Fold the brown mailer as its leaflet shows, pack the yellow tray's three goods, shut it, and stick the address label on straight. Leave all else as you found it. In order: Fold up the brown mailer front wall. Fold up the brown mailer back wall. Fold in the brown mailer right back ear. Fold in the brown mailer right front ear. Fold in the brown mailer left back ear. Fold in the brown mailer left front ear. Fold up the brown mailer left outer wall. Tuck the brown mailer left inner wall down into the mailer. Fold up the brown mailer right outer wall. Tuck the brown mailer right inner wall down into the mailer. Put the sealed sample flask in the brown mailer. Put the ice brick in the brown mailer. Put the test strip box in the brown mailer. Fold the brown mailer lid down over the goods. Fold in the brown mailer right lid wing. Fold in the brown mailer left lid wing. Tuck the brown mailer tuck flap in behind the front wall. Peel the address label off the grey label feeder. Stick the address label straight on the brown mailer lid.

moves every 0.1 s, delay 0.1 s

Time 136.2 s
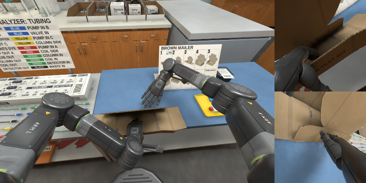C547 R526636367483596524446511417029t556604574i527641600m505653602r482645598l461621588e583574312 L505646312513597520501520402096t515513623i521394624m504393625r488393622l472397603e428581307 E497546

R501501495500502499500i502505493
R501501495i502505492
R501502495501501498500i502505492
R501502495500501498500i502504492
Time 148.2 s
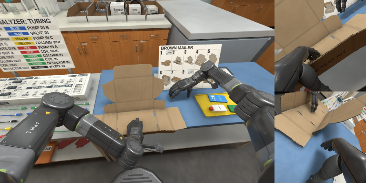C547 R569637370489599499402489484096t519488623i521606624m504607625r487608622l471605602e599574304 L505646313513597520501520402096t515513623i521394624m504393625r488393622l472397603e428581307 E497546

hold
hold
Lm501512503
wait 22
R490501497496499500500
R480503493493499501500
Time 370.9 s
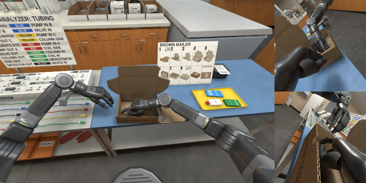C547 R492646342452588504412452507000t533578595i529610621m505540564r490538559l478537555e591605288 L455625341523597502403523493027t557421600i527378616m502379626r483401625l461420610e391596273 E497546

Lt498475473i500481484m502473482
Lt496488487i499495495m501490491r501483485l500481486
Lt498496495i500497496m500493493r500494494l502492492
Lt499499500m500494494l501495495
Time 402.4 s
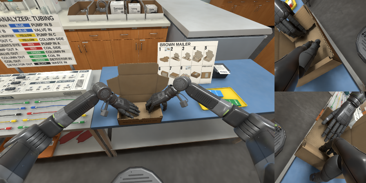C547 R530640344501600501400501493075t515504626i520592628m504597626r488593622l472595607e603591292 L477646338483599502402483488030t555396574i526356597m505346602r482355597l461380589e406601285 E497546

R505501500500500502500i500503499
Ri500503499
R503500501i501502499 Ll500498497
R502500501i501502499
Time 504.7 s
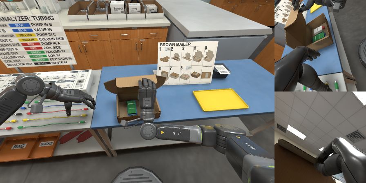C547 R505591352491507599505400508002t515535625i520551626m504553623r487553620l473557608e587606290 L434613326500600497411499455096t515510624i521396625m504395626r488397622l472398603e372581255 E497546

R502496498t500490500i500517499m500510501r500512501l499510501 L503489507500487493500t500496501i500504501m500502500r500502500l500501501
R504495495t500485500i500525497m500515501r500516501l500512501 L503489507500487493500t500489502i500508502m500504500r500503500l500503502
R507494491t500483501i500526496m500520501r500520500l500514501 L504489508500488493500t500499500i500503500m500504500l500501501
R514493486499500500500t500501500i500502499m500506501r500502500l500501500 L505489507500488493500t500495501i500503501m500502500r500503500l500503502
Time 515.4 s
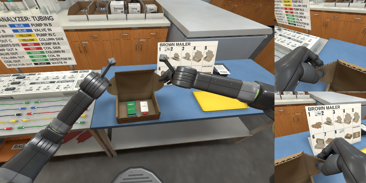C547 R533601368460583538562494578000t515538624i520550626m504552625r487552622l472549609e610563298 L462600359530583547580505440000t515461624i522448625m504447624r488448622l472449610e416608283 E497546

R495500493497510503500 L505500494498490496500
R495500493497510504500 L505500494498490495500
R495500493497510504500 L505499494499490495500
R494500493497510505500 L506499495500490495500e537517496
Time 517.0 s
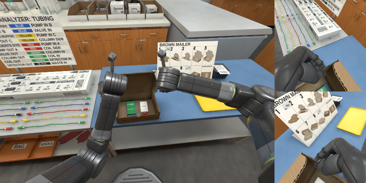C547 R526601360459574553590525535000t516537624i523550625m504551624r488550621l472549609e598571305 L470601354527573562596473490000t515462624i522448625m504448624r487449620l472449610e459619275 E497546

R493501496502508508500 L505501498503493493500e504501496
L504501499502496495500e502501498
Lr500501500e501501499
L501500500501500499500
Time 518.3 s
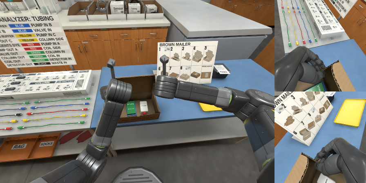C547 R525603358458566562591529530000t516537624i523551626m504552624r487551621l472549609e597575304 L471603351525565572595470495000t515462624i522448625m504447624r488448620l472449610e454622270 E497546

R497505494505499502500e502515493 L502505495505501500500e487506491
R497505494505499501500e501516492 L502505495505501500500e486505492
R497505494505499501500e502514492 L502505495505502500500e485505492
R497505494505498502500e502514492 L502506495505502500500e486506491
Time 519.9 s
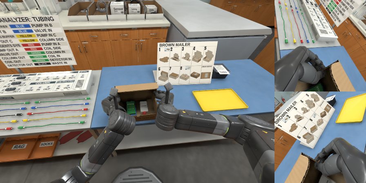C547 R526609350456543579590523538000t515537624i522551626m504553625r487551622l472549609e600595291 L472609344523542588596476486000t515462624i520448625m504446624r488448621l472449610e440630254 E497546

R497508496505499501500e501512488 L501508497505501500500
R497508496505498501500e501511488 L502508497505501500500
R497508497504498501500e502511488 L502508497505501501500
R498508497504498501500e502510488 L502508497504502501500
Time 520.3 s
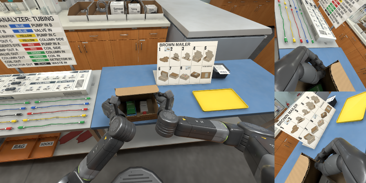C547 R526611349455537582589521539000t515537624i522551626m504553625r487551622l472549609e600599288 L472610343522536591596478485000t515462624i520448625m504446624r488448621l472449610e437630251 E497546

R497507497505499501500e500511487 L501508498505502500500
R497508497505499500500e500512485 L501508498505501500500i500509497m501506498r500501500
R497508497505498500500e499514483 L501508498505501500500
R497508497505498500500e500513483 L502508498504502500500
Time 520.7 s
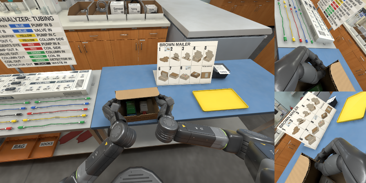C547 R526613348455530584589519541000t515537624i522551626m504553625r487552622l472549609e600605281 L473613341522529593597480484000t515462624i521447625m504446625r488448621l472449610e434631247 E497546

R497508497504498501500e499513484 L502507499504502500500
R497506498503499500500e499509488 L502506499503502500500
R497504499501498500500e500505493
hold
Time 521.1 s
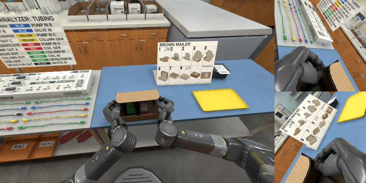C547 R526615346455524586589517542000t515537624i522551626m504553625r487552622l472549609e600608276 L473614340522524595597482482000t515462624i521447625m505446625r488448621l472449610e432631245 E497546

hold
hold
Rt502516494i498490496m501497499 L501501502t502486495i499507497m500504498
R497500501t501506499i499497499m500499500r500499500e499503495 L500500502t501495498i500502499m500502499r500501500
R498500501t500499500i500501500m500501500r500501500l500501500e499505492 L499500501t500501500i500499500m500499500r500499500l500499500
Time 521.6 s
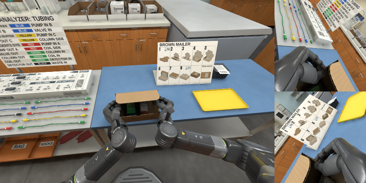C547 R526615346455524586589517542000t515537624i521551626m504553625r487552622l472549609e600608276 L473614340522523595597482482000t515462624i521447625m505446625r488448621l472449610e432631245 E497546

R499500501i501500500e500505491 L498499500
R501499499i500501500m500501500r500501500l500502500e502504492 L497499498t500501500i500499500m500498500r500498500l500498500
R503497496t500499500i500501500m500502500r500502500l500502500e503504490 L497497495t500501500i500498500m500498500r500498500l500498500
R506494491t500496500i500505500m500505500r500505500l500505500e504505485 L497495490t500505500i500495500m500494500r500495500l500495500
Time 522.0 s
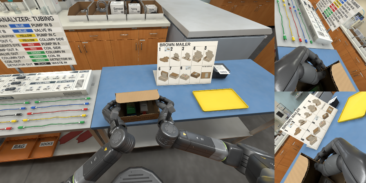C547 R527614346454525585589517543005t515535625i522553626m504555625r487553622l472551609e600610272 L472614339523524594596481481005t515464624i521445625m505444625r488446621l472447609e431631244 E497546

R507492487t500490500i500515499m500510500r500514500l499513501e504506481 L496493484500500501500t500510500i500486500m500488500r500488500l500488500
R507492486t500486500i500521499m500514500r500518500l499520500e504505482 L490491479501501501500t500514500i500486500m500486500r500484500l499484500
R508494488t500487500i499520498m500513500r501513500l500517500e505503484 L485490478501503503500t500501500i500496500m500499500r500497500l500494500
R514494491500500499500t500493499i499509499m500510500r501509500e511499482 L481492485501508506500t500502500i500498500m500499500r500497500l501494500
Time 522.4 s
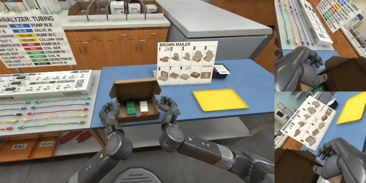C547 R529612341453525585588517544030t515524625i522570626m504566625r487568622l472567610e602612267 L470611333524524594596483480028t515475625i521432625m504431625r487433621l472434610e429631241 E497546

R518495493500499498500t500498500i499501500l501507500e516495480 L481496493502511508500t500505500i500495500m500495500r500494500l501491500
R514496496500499498500e512495485 L487499499502509506500t500509500i500492500m500490500r500489500l501489500
Lr500492500
hold
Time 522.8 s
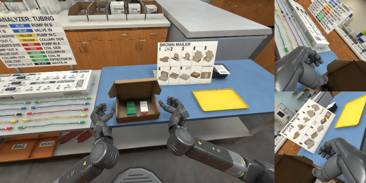C547 R535611339453526584588515544040t515520625i521574625m504574625r488574622l473576609e607611260 L465610330533524591594491468040t515480625i521426625m504425625r487425621l473424610e414627237 E497546

hold
hold
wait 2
R499500502 L499501502
hold
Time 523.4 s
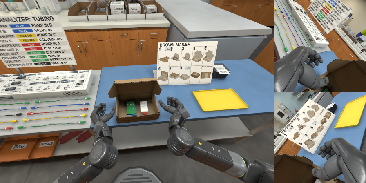C547 R535611339453526585588515544040t515520625i521574625m504574625r488574622l473576609e607611260 L465610330533524591594491468042t515482625i521425625m504424625r487424621l473423610e414627237 E497546

R500500502
R500500501
hold
hold
R507498502499498498500t500499500m500501500r500501500l500501500e506497495 L494499501499502502500m500501500
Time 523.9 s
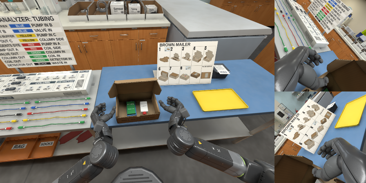C547 R535611339453526585588515544040t515520625i521574625m504574625r488574622l473576609e607611260 L464610330533524591594491468042t515482625i521425625m504424625r487424621l473423610e414627237 E497546

R515495504499497495500i500501500e513492489 L488498502499504503500t500499500r500501500
R524491508498495492500m500501500l500501500e521485486 L481496504499507505500
R527488511497493490500t500499500m500501500r500501500l500501500e527475490 L479495505498509507500i500501500
R523487512497491488500 L480495505498510508500
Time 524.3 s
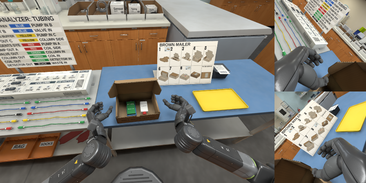C547 R542609341451531582587510549041t515519625i521575625m504575625r488575622l473577609e611608256 L460609331537527589593496462040t515481625i521425625m504425625r487425621l473423610e407624236 E497546

R515487511497491487500t500499500i500501500m500501500r500501500l500501500 L485495504498510508500
R509486512496491487500 L490496504498510508500
R507484513496491487500t500499500i500501500m500501500r500501500l500501500 L493496505498510508500
R506483514496491487500 L495496505498510508500
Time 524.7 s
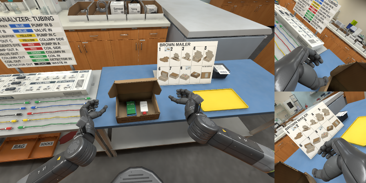C547 R548603346447545572580496560043t515518625i521576625m504576625r488576622l473578609e622594259 L455608332547535581586505448040t515481625i521426625m504425625r487425621l473423610e391613237 E497546

R505482514496490487500t500498500i500501500m500501500r500501500l500501500 L496497505498510507500
R504482514496490487500 L496497505498509507500
R504482514497491487500i500501500m500501500r500501500l500501500 L496497505498510508500
R502483514497491487500 L496497504498510508500
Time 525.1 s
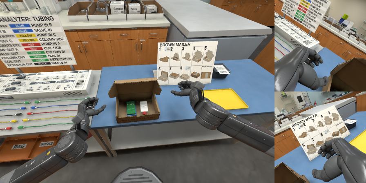C547 R550597351448557563570486570046t515516625i521577625m504577625r488577622l473579609e626585264 L454607334553542573577512437040t515481625i521426625m504425625r487425621l473423610e383605239 E497546

R500482513497491487500 L497497504498510508500
R498482512496491488500 L497497504498510508500e483476507
R497483511496491487500 L497497505498510508500i500499500e484476507
R495483511496490487500 L497498505498510508500e485476506
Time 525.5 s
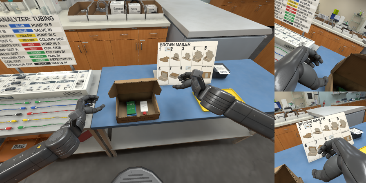C547 R550592354451568555559480578046t515516625i521577625m504577625r488578622l473580609e626581268 L453606335557549566567518428040t515481625i521426625m504425625r487425621l473423610e378598241 E497546

R492482511497490487500 L497498505498510507500e487478505
R489481510497491487500 L498497504498510507500e488479505
R487481510496491487500 L498497504498510508500e490480505
R485481509496491487500 L499497505498509508500e492481506
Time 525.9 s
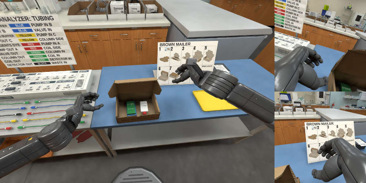C547 R547584358459580544542474587046t515516625i521577625m504577625r488578622l473580609e622577279 L453605336560558555553522418040t515481625i521425625m504425625r487425621l473423610e372588243 E497546

R484482509496491488500 L499498505498509508500t500501500r500499500e493482506
R483483507497491487500 L499498505498510508500
R483486507497490487500 L499498505498510507500
R482488506497490487500 L499497506498510507500
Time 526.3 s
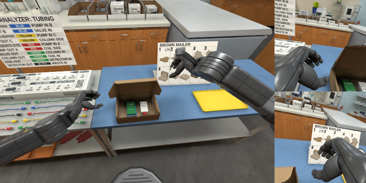C547 R540579361468588536526472592046t515516625i521577625m504577625r488578622l473580609e616573290 L453606338560566546540525412041t515481625i521425625m504425625r487424621l473423610e370581246 E497546

R482491505496491488500 L500498506498510508500
R476492505496491487500 L500498506499510508500
R469494505497491487500e472487530 L501498506499510508500
R463495504497491488500 L502499507498510508500
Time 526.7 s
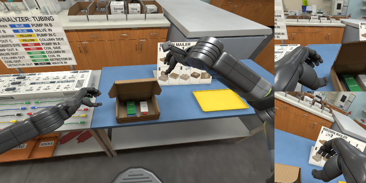C547 R532576363480594528509474596046t515516625i521577625m504577625r488578622l473580609e606569300 L453606340558573536525526407041t515481625i521425625m504425625r487424621l473423610e368577249 E497546

R461495503497492489500 L503500508498510508500
R460494502497492490500 L505499508498510507500
R459495501498492490500 L506500508498510508500
R461499499498494492500 L507500509498510508500
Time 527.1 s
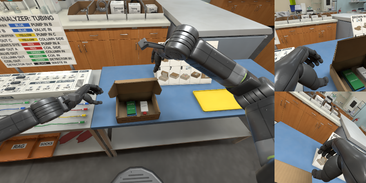C547 R517574364492597522494478597046t515516625i521577625m504577625r488578622l473580609e592564311 L455606342555580526509525404041t515481625i521425625m504425625r487424621l473423610e369574254 E497546

R463503497499496494500 L508500509498510508500
R465508495499498497500 L509500510498510508500
R467510493500498498500e472499509 L509500510499509508500
R474510493500499499500 L508500508499508506500
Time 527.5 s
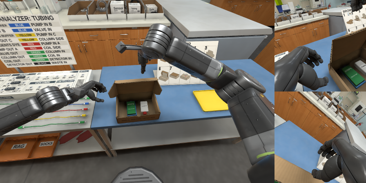C547 R502577362497598520489480597046t515516625i521577625m504577625r488578622l473580609e579563316 L457607346549586517493523403041t515481625i521425625m504425625r487424621l473423610e372573262 E497546

R482508494500499499500 L506500505499506504500
R491505495
L501498500500501501500
hold
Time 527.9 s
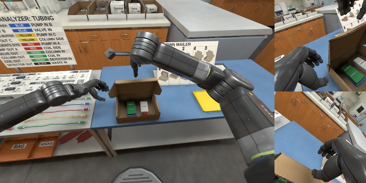C547 R497580361498598520488480597046t515516625i521577625m504577625r488578622l473580609e575563317 L459608348546588513487521403041t515481625i521425625m504425625r487424621l473423610e373573265 E497546

hold
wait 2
L501499499
R502498498 L502499498
R503498498
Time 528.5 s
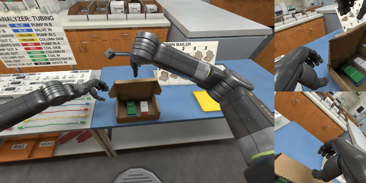C547 R497580361498598520488480597046t515516625i521577625m504577625r488578622l473580609e575564317 L458608348546588513487521403041t515481625i521425625m504425625r487424621l473423610e373572265 E497546

hold
hold
hold
R501498496t500496500i500504500m500504500r500504500l500504500
R502496493499500500500t500498500i500502500m500502500r500502500l500503500
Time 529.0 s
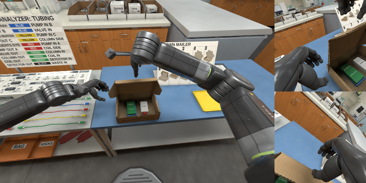C547 R498579361498598520488480597047t515516625i521577625m504577625r488578622l473580609e575564317 L459608347546588513487521403041t515481625i521425625m504425625r487424621l473423610e373573265 E497546

R503495489t500493500i500507500m500507500r500507500l500507500
R503495487498500499500t500498500i500502500m500502500r500502500l500502500
R503497485498500499500t500493500i500506500m500506500r500507500l500506500
R503498485498500500500t500498500i500502500m500502500r500502500l500501500
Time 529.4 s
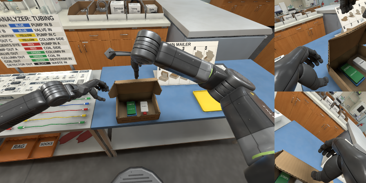C547 R498578357498598518488481598057t515511625i521583625m504583625r488583622l473586610e575563317 L459608347546588513487521403041t515481625i521425625m504425625r487424621l473423610e373573265 E497546

R503500483t500493500i500507500m500507500r500507500l500505499
R503501482t500497500i500503500m500503500r500502500l500502500
R503503481t500492500i500507500m500507500r500507500l500505498
R503505482t500497500i500503500m500503500r500503500
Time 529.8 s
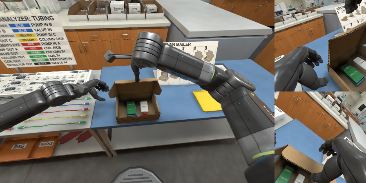C547 R499578350498599517488483598068t515505625i521588625m504588625r488589622l473591609e576564316 L459608347546588513487521403041t515481625i521425625m504425625r487424621l473423610e373573265 E497546

R503509484t500492500i500508500m500508500r500508499l499507497
R503513486t500490499i500507500m500510500r500510499l499510496
R503516490i500507500e505507497
R502516493i500505500r500505500l499507497
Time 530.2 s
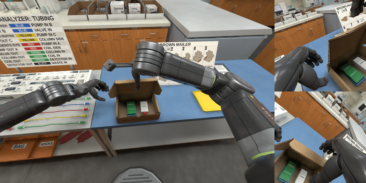C547 R500583344498599517488483598088t515495625i521597626m504599625r488599621l473597606e578567315 L459608347546588513487521403041t515481625i521425625m504425625r487424621l473423610e373573265 E497546

R501514496
R501512497
R501508499
R501506500
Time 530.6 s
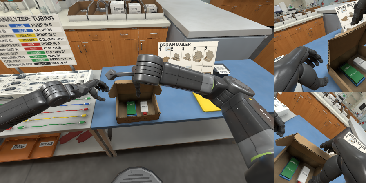C547 R500589343498599517488483598094t515493624i521601626m504601625r487602621l472601604e579570314 L459608348546588513487521403041t515481625i521425625m504425625r487424621l473423610e373573265 E497546

R501505501
R501504501
R501503500
hold
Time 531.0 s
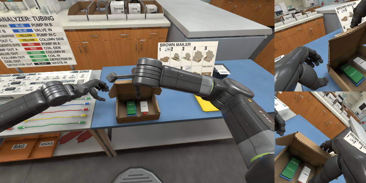C547 R500590344498599517488483598095t515492624i521602625m504602625r487602621l472601604e579571314 L459608348546588513487521403041t515481625i521425625m504425625r487424621l473423610e373573265 E497546

Ri500499500m501499500
hold
hold
Ri500499500 L504500495
L507501492
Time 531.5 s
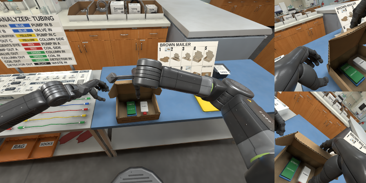C547 R500591344498598517488483598094t515492624i521601625m504601625r487602621l472601604e579571314 L459608347546588513487521403041t515481625i521425625m504425625r487424621l473423610e373573265 E497546

L509501491
L510500493
L510500493
Rm500500501 L509501494
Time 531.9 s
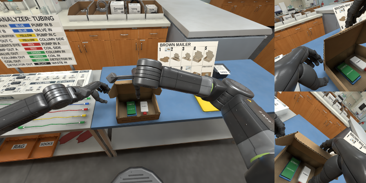C547 R500591344498598517488483598094t515492624i521601625m504601625r487602621l472601604e579571314 L462609344546588513487521403041t515481625i521425625m504425625r487424621l473423610e374574265 E497546

Ri500499501 L509501495
L509501496
L510500497
Ri500498500m500499500 L510500497
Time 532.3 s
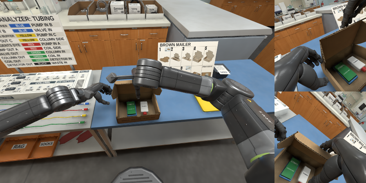C547 R500591344498598517488483598095t515492624i521602626m504602626r487602621l472601604e579571314 L465609343546588513487521403041t515481625i521425625m504425625r487424621l473423610e375576266 E497546

L510499498
L509499498
L507499498
hold
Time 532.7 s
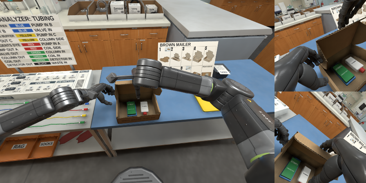C547 R500591344498599517488483598094t515492624i521601625m504601626r487602621l472601604e579571314 L468609342546588513487521403041t515481625i521425625m504425625r487424621l473423610e376578268 E497546

hold
hold
R501500498
R502501496 L500499498
R502501494 L500499497
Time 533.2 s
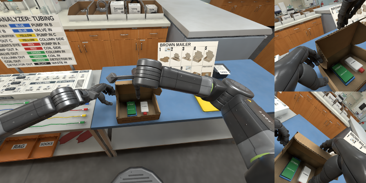C547 R500591344498599517488483598094t515492624i521601625m504602625r487602621l472601604e579571314 L468610342546588513487521403041t515481625i521425625m504425625r487424621l473423610e376578268 E497546

R502502493 L501500496
R502502492i500499501 L502501495e499498500
R502502492m500498500 L502502495
R502502493i500498501 L502502496i501499500
